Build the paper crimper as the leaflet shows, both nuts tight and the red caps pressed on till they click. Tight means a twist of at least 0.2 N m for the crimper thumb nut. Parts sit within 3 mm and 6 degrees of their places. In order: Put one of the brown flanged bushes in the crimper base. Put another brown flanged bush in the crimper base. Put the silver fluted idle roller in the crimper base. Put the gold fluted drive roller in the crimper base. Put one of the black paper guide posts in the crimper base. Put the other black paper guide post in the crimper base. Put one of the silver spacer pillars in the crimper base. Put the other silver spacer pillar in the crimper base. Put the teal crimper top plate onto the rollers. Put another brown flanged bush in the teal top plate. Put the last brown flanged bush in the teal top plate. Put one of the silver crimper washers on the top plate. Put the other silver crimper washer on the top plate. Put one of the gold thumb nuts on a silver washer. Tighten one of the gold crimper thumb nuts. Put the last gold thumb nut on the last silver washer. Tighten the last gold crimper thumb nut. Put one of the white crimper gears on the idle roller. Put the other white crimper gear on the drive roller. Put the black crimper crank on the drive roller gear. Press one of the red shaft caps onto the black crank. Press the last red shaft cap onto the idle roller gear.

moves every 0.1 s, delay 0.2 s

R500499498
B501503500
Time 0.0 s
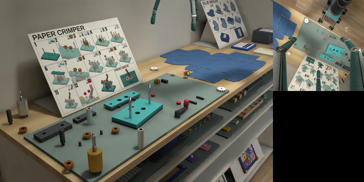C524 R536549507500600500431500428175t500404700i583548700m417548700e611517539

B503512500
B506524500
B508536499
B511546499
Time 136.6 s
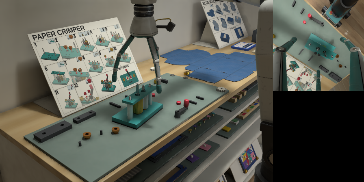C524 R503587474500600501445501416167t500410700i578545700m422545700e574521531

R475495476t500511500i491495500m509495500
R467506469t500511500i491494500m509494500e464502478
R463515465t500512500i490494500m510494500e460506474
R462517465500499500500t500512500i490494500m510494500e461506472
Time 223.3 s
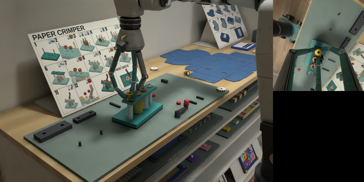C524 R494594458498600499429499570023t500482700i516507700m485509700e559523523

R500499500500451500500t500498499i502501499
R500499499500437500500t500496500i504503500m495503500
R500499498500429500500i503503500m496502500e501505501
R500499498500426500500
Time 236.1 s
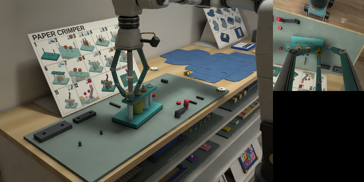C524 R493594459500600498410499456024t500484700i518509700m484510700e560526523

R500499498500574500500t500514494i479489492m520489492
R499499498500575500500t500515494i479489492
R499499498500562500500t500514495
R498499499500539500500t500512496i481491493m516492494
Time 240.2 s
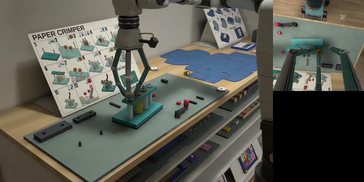C524 R493594459500600498404499472024t500483700i518509700m485510700e560526523

R501499498500574500500t500514496i483490494m514489494
R500499498500571500500t500515495i483490493m516487493
R500499498500551500500t500516495i482489493m518485492
R500499498500529500500t500515495m517485492
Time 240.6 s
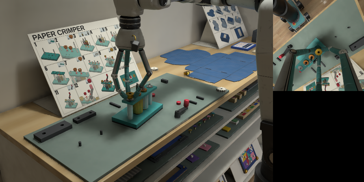C524 R494594458498600499414499551021t500484699i515509699m487510699e560524523

Rt500510497i488493496m511489495
Rm511488495
Rt500511497
Rm511488495
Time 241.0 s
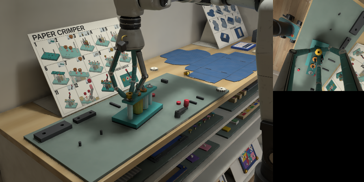C524 R494594458498600499430499571021t500484699i515509699m487510699e559524523

R500499499500499500500t500505499i494496498m506494498
R500499499500498500500t500500499i500499500m500501500
R500499499500493500500t500499500i501500500m499501500e502497501
R500499499500484500500t500499500i501501500m499501500
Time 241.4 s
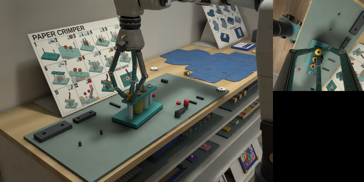C524 R494594458498600499429499570022t500483699i515509699m486510699e560524523

R500499499500469500500t500498500i502501500m498501500
R500499499500451500500t500498500i503501500m498501500
R500499499500437500500t500496500i504502500m496502500
R499499499501429501500i503501500m496501500
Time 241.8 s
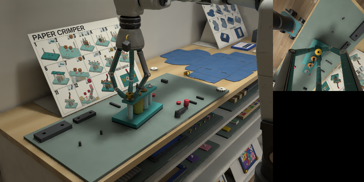C524 R494594459498600498411499546027t500480699i517511700m484511700e560524523

R499499499500426501500
R499500499500425500500t500499500e499505500
R500500499501438500500
R500500498501461500500
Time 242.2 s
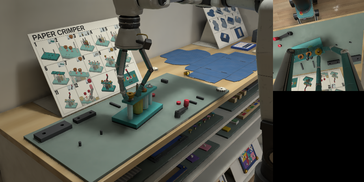C524 R493594459499600497406499467034t500477699i520512700m480512700e560527523

R500499498
R500499498500494500500
hold
hold
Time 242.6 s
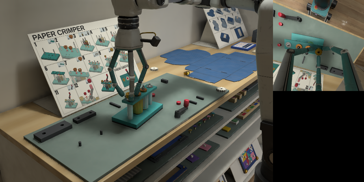C524 R492594459500600498422499437034t500477699i520512700m480512700e559527523

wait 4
R500500499
hold
hold
R500499498500501500500t500505500i495497500m504497500
R500499498500503500500
R500499498500511500500t500505500m504497500
R501499499500522500500t500505500i495497500m505497500
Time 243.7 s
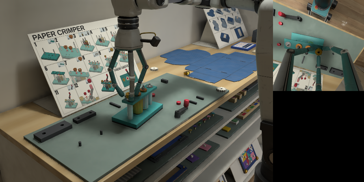C524 R492595459500600498422499438029t500479699i518510700m482511700e559527523

R501499499500541500500t500501500
R500499499500557500500i499500500m505497500
R500499498500568500500t500506498i492496497m506496497e502494501
R501499498500572500500t500513496i484492494m513492494
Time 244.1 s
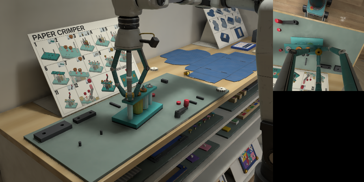C524 R493594459499600497407499463023t500482700i516508701m485509700e560526523

R501499498500574500500t500515495i481491493m515490493
R500499497500571500500t500512496i485492494m512492495
R500499498500551500500t500512496i483491493m514491494
R499499498500529500500t500513496i482490493m515491494
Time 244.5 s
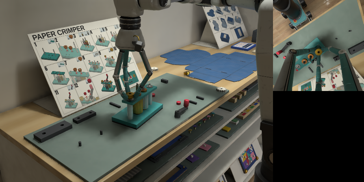C524 R494595459498600499409499542021t500483699i515508700m486508699e560524523

Rt500511497i486492495m513493496
hold
Rt500512496i484490494m515492494
Rt500514495i482489493m517491493
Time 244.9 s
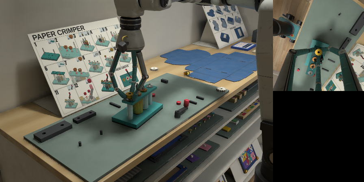C524 R494595458498600499429499571021t500483699i515508700m486508699e559524523

R500499498500499500500t500507498i491495497m509495497
R499499498500498500500t500500501i500501500m500500501
R499499498500492500500t500499500i501501500m499501500
R499499499500484500500t500498500i502501500m499501500
R500499499500468500500t500498499i502501500m499501499e502499501
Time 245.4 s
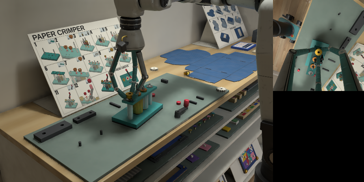C524 R494595458498600499429499570023t500482700i515509700m484508700e559524523

R500499500500451500500t500497500i503501500m498502500
R500498499501437500500t500496500i504502500m496503500
R500499499501430500500
R499499499500426500500m498502500
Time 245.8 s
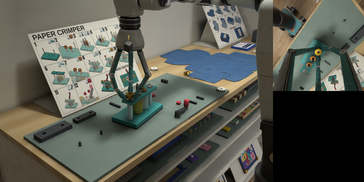C524 R494594459498600498407499538029t500479699i518510700m482510700e560524523

R499500499500425500500
R500500499500438500500
R500500499500461500500
hold
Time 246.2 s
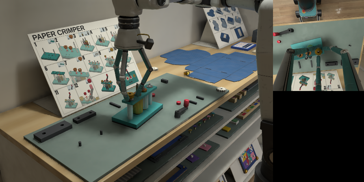C524 R493594459500600498409499458034t500477699i520512700m480512700e559527523

R500499498500494500500
hold
hold
R501499499501501500500t500503500i497498500m503498500
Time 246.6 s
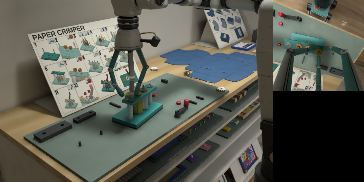C524 R492595459500600497422499437034t500477699i520512700m480512700e559528523

R501499499501503500500t500505500i495497500m505497500
R501499499500511500500t500505500
R500499498500522500500t500505500i495497500m505497500e502497502
R500499499500541500500t500505500i499500500m505497500
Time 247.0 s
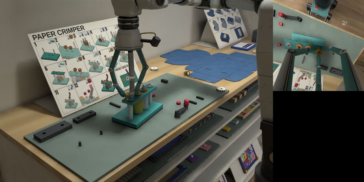C524 R493594459500600498420499440025t500481699i517509700m484509700e559528523

R500499499500557500500t500501500m501499500
R500499499500568500500t500505498i490497497m507495497
R500499499500572500500t500511496i482492494m513491494e502494501
R501499498500574500500t500512496i482491493m514490494
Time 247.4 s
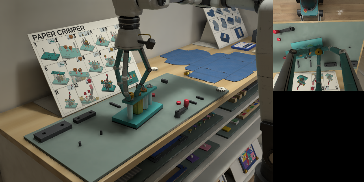C524 R493594459499600498400499491023t500482700i517509700m486509700e560526523

R501499498500571500500m512490495
R501499498500552500500t500513496i482490493m514489494
Rt500514495i481489492m516488493
Rt500510497i486492495m511491496
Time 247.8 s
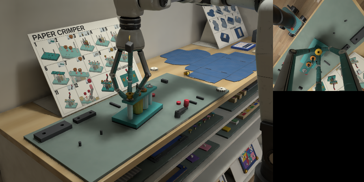C524 R494595458498600499423499564020t500483699i515508700m487509699e560524523

hold
Rm511490495
hold
Rt500505499i493496498m506495498
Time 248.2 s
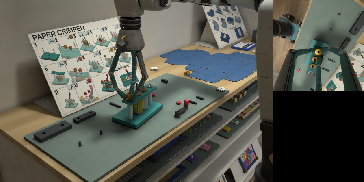C524 R494595458498600499429499571021t500483699i515509700m487509699e560524523

R500499498500499500500t500501500i500500501m500501500
R500499498500493500500t500499500i501500500m499501500
R500499498500484500500t500498500i501501500m499501500
R500500499500469500500t500498500i502501499m498500500e502500501
R500499499500451500500t500497500m498501500
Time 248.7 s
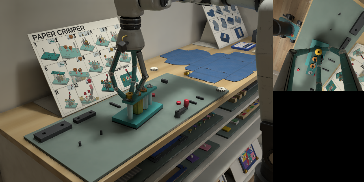C524 R494594458498600499426499568024t500482700i517510700m485510700e560524523

R501499499500437500500t500496500i504502500m495502500
R500499499500429500500i503501500
R499499499500427500500i502501500
R499499499500426500500
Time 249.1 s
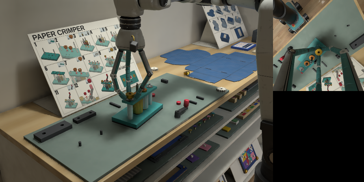C524 R494595459499600498402499519031t500478700i519511700m482512700e560525523

R500500498501438500500e498504499
R500499498501460500500
hold
R500499499500494500500m500499500
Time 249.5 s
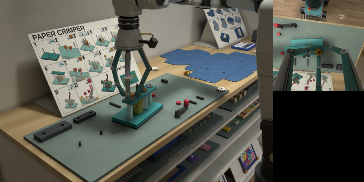C524 R493595459500600498416499445034t500477700i521512700m480512700e559527523

R500499499
hold
Rt500503500i497498500m503498500
R500500498500501500500t500505500i495497500m505497500
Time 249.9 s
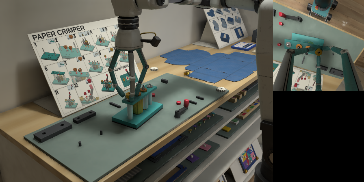C524 R493595459501600498422499437034t500477700i521512700m480512700e559527523

R500500499500503500500t500505500m505497500
R500500499500511500500t500505500i495497500m505497500
R500499499500523500500t500505500i495497500m501500500
R501499499500541500500t500501500i498499499m502499499
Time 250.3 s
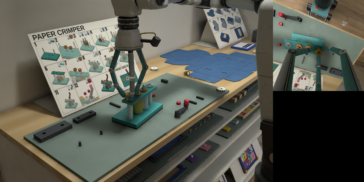C524 R493595459501600498421499439025t500482700i517509700m484509700e559527523

R501499498500557500500t500506498i491496497m509494497
R501499498501568500500t500510496i485493494m515490494e502493501
R500498498501572500500t500511496i484493494
R500498498500574500500i483493494m514491494
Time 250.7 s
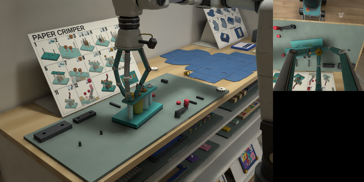C524 R493595459500600497402499481022t500484700i516508700m485509700e560526523

R500498498500571501500t500512496i481492493m516490494
R500499499500551501500t500510497i483493494m514492495
R500498499500529500500t500511496i482493493m515491494
R500498499500511500500t500513495i480492492m517491493
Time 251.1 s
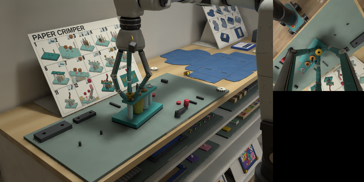C524 R494595458498600499419499559020t500484699i516508700m486508699e560524523

Rt500515495i478491492m519490493
hold
hold
R500499499500499500500t500507498i489495497m509495497
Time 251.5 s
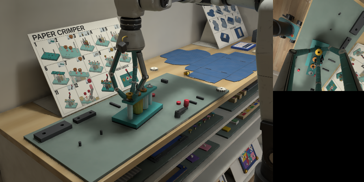C524 R494595458498600499429499571020t500484699i516508700m486508699e560524523

R499499499500497500500t500499500i499500500m499500500
R499499499500489500500i501500500
R499499499500478500500t500499500i501501500m499501500e500500500
R500499499500459500500t500499500i502501500m499502500
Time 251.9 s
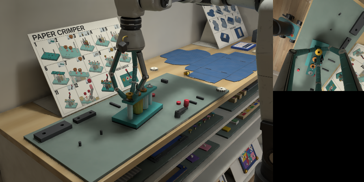C524 R494595458498600499427499568023t500482699i517508700m484508700e560524523

R500499499500443500500t500498500i502502500m498502500
R500499499500432500500t500495500i503502500m496503500
R499499499501428500500t500496500e499506500
R499499499501426500500i501502499
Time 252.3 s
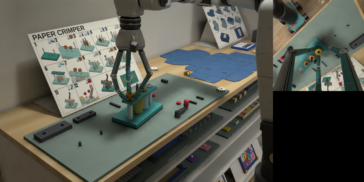C524 R494595459499600498402499519029t500479699i519510700m482510700e560526523

R499500498501429500500
R500500498500449500500i500501500
R500499498500471500500
hold
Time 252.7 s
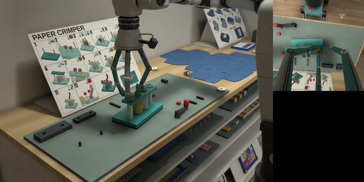C524 R493595459500600498417499445034t500477699i520512699m479511700e559527523

hold
hold
hold
R500500499500501500500t500504500i495497500m505497500
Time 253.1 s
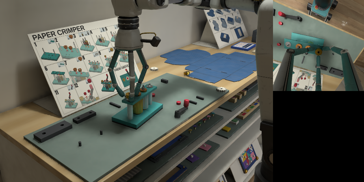C524 R493595459500600498423499437034t500477699i520512700m479511700e559528523

R500500499500504500500
R500500499500512500500t500504501i495497500m505497500e502497501
R500499499500523500500t500504501i495497500m505497500
R501499498500541500500t500505500i499500500m505497500
R501499498500557500500t500501499m502499499
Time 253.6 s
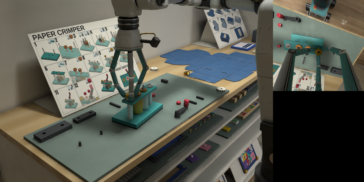C524 R493595459500600498416499446024t500481700i517509700m485508700e559527523

R501499498500568500500t500507497i490496496m508495496
R501499498500572500500t500511496i483493494m514491494e502493501
R501499498500574500500t500512496i482492494m514489494
R501499498500571500500m515489494
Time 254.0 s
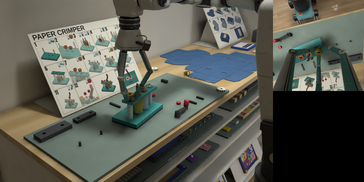C524 R494595459499600498401499512022t500483699i516508700m486509700e560526523

R501498498500551500500t500513496i481492493m517487493
R501498499500528500500t500511497i483493494m515489494
R501498499500511500500t500510497i484494494m514489494
hold
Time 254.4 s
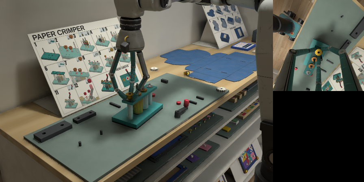C524 R494595458498600499427499569021t500484699i516507700m486509700e560524523

Rt500511497i482494494m515488494
Rt500512496i480493493m517487492
R501499499500499500500t500506498i490496497m509493497
R501499499500498500500t500499500i500499500m500501500
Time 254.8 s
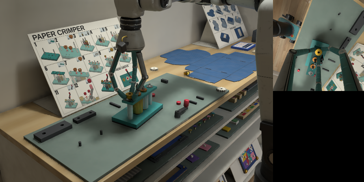C524 R494595458498600499430499571021t500484699i515508700m486509700e560524523

R501498499500493500500i501500500m499501500
R500498499500484500500t500498500i501501500m499501500
R500499499500469500500t500498500i501501500m498501500
R500499499501451500500t500497500i502501500m498501500
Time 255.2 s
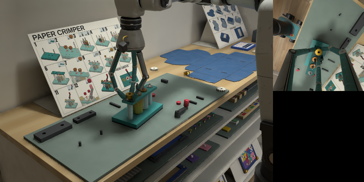C524 R494595458498600499425499566025t500482699i518509700m485510700e560524523

R500500499501437500500t500496500i503502500m495502500e500504500
R499499499500429500500
R498499498500426500500i501502499
R499499498500426500500
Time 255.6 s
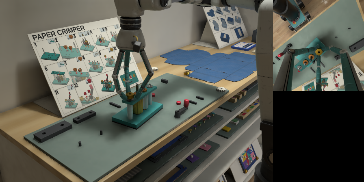C524 R494595459499600498400499509033t500477699i520511700m481512700e560525523

R499500499500438500500
R500500499501461500500
R500499499501481500500
R500499498
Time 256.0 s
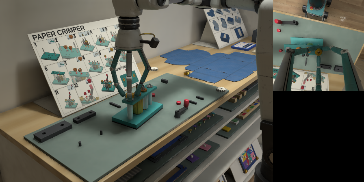C524 R493595459500600497419499441034t500477699i520512699m480512700e559528523

hold
hold
R500499499500501500500t500502500i498499500m503498499
R500499499500504500500t500504500i496498500m505497499
R500499499500512500500t500504500m505497500
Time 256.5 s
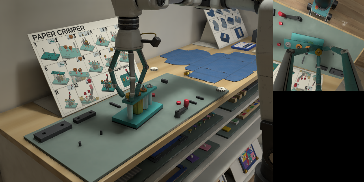C524 R493595459500600498422499437034t500477699i520512699m480512700e559528523

R500499499500523500500t500504500i496498500m504498500e502495501
R500499499500541500500t500504500i496498500m504498500
R501499499500557500500t500504500i496498500m499500500
R502500498500568500500t500502499i497498499m503497499
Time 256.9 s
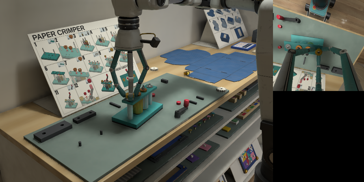C524 R493595459500600498413499450024t500482699i516510699m485510700e559526523

R501500498500572500500t500507497i489494496m510493496
R500500497500574500500t500512496i482491493m517490494e500495500
R500499497500571500500t500514495i479490492m518489493
R500499498500551500500
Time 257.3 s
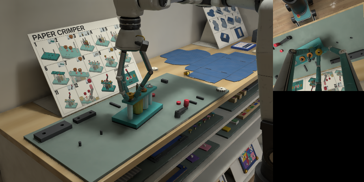C524 R494595459499600499403499523021t500483699i516508699m486508699e560525523

R500499498500528500500m518491493
Ri481490492
hold
hold
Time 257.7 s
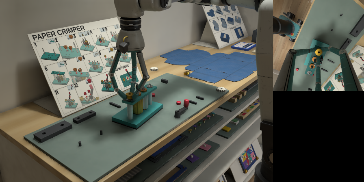C524 R494595458498600499428499570020t500484698i515509699m486507699e559524523

hold
Rt500506498i490495497m509496497
R499499499500497500500t500499500i500500501m500500501
R499499499500489500500i501500500m499500500
R499499499500478500500t500499500i501501500m499501500
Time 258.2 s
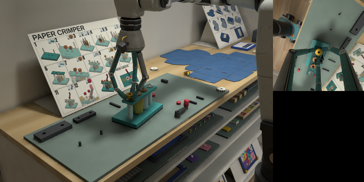C524 R494595458498600499429499570022t500483698i516509699m485508699e559524523

R499499499500460500500t500499500i502501499m499501499
R499499499500443500500t500498500i502501500m499502500e501504501
R500499499500432500500t500497500i503501500m498502500
R500499499500427500500i502501500
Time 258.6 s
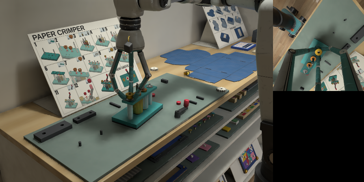C524 R494595459498600498408499538026t500481699i518510699m483509699e559525523

R500499499500426500500t500499500m498502500
R500499499500429500500t500499500m498501500e500503500
R500499499500449500500t500499501m499501500
R500499499501472500500t500498501m499501500
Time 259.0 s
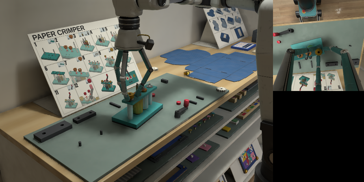C524 R493595459500600497409499458031t500479699i520511699m481511699e559527523

R500499498501489500500i501501500
hold
hold
hold
